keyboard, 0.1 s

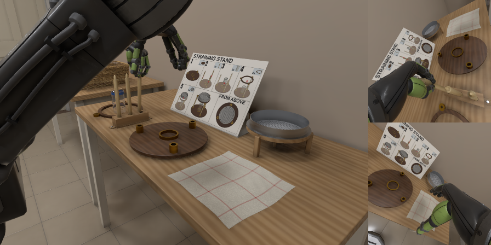R -66 95 594, 0 100 0, 82 0 58, 96, tips 15 -12 123, 21 106 124, 4 106 125, -13 107 122, -28 104 102. L -190 188 1002, 0 100 0, -97 0 26, 2, tips 15 -39 124, 24 -52 124, 5 -60 126, -10 -41 57, -22 -42 52. Base. Camera 395, 0 38 93, 100 1 0

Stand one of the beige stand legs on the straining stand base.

L> d6 r11 s3 x2 ring 0 -2 -1
